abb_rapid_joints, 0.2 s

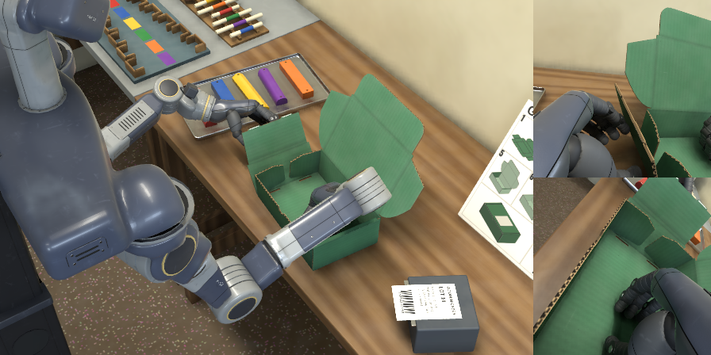R joints -16 31 19 75 28 -99 -78, 497 -65 17, 1 1 -100, 12 99 1, 30, tips 16 27 123, 21 72 125, 5 73 125, -13 75 122, -27 77 110. L joints 74 12 -58 91 75 -62 -14, 503 170 76, 15 -81 -57, -97 -3 -22, 39, tips 15 -19 124, 21 -73 126, 4 -75 125, -12 -75 122, -27 -77 110. Torso joints 594. Base. Camera -173 -942 1259, 37 61 -70, 84 -55 -3
T_ROB_R: MoveAbsJ [-15.8,31.1,18.6,75.0,28.3,-98.6,-77.8], vmax, fine, tool0;
T_ROB_R: g_MoveTo 30.5;
T_ROB_R: Set_thumb [16.0,27.1,123.1];
T_ROB_R: Set_index [21.4,72.5,124.9];
T_ROB_R: Set_middle [4.6,72.7,124.8];
T_ROB_R: Set_ring [-12.8,74.8,121.5];
T_ROB_R: Set_little [-27.3,76.8,109.5];
T_ROB_L: MoveAbsJ [74.1,12.3,-57.8,90.8,74.7,-62.2,-14.0], vmax, fine, tool0;
T_ROB_L: g_MoveTo 39.3;
T_ROB_L: Set_thumb [14.9,-19.4,124.2];
T_ROB_L: Set_index [21.4,-73.1,126.0];
T_ROB_L: Set_middle [4.0,-74.5,125.3];
T_ROB_L: Set_ring [-12.4,-75.1,121.8];
T_ROB_L: Set_little [-27.1,-77.1,109.5];
Set_torso [594.1];
Set_base [0.0,0.0,0.0];

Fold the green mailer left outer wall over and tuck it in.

T_ROB_R: MoveAbsJ [-15.7,30.5,18.6,74.0,27.9,-97.6,-78.6], vmax, fine, tool0;
T_ROB_R: g_MoveTo 36.9;
T_ROB_R: Set_thumb [15.0,21.1,124.1];
T_ROB_R: Set_index [21.2,72.5,125.3];
T_ROB_R: Set_middle [4.0,73.4,124.9];
T_ROB_L: MoveAbsJ [72.2,11.6,-58.1,90.7,75.5,-58.9,-18.0], vmax, fine, tool0;
T_ROB_L: g_MoveTo 40.0;
T_ROB_L: Set_thumb [15.0,-19.3,124.2];
T_ROB_L: Set_index [21.4,-74.2,125.0];
T_ROB_L: Set_middle [4.0,-74.3,125.6];
T_ROB_L: Set_ring [-12.4,-74.9,121.7];
T_ROB_L: Set_little [-27.0,-76.9,109.5];
Set_base [0.2,0.0,0.0];
